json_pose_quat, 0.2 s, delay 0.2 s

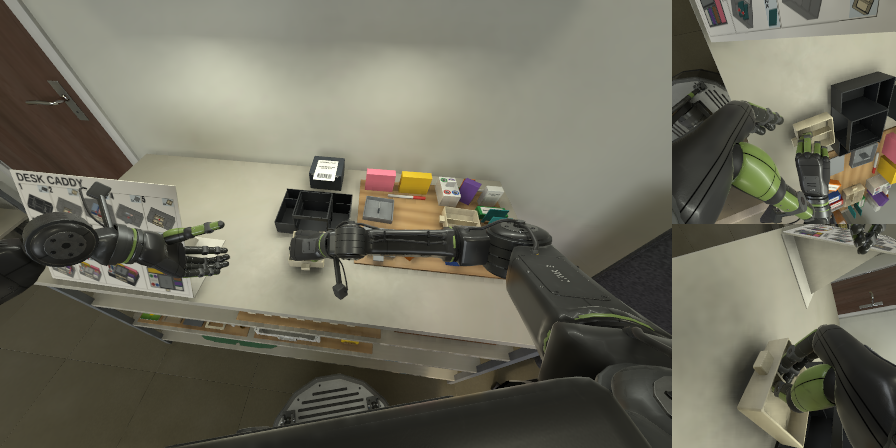R 475 21 39, 48 -2 -87, 14 99 5, 0, tips 15 40 124, 23 53 125, 6 53 125, -10 43 56, -22 42 51. L 427 192 206, 28 -93 -24, -11 -28 95, 96, tips 15 12 123, 21 -106 124, 4 -106 125, -13 -107 122, -28 -104 102. Base. Head -8 50. Camera 99 -9 617, 63 -9 -77, -14 -99 0
{"right": {"position": [0.475, 0.021, 0.039], "rotation": [0.250, 0.072, 0.966, 0.006], "gripper": 0.000, "thumb": [0.015, 0.040, 0.124], "index": [0.023, 0.053, 0.125], "middle": [0.006, 0.053, 0.125], "ring": [-0.010, 0.043, 0.056], "little": [-0.022, 0.042, 0.051]}, "left": {"position": [0.427, 0.192, 0.206], "rotation": [0.599, 0.786, 0.042, 0.147], "gripper": 0.096, "thumb": [0.015, 0.012, 0.123], "index": [0.021, -0.106, 0.124], "middle": [0.004, -0.106, 0.125], "ring": [-0.013, -0.107, 0.122], "little": [-0.028, -0.104, 0.102]}, "base": [0.000, 0.000, 0.000], "head": [-0.139, 0.874]}

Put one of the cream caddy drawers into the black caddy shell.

{"right": {"position": [0.483, 0.021, 0.031], "rotation": [0.258, 0.071, 0.963, 0.005], "thumb": [0.018, 0.059, 0.116], "index": [0.021, 0.042, 0.121], "middle": [0.005, 0.043, 0.120], "ring": [-0.010, 0.043, 0.055], "little": [-0.021, 0.042, 0.051]}, "head": [-0.138, 0.872]}
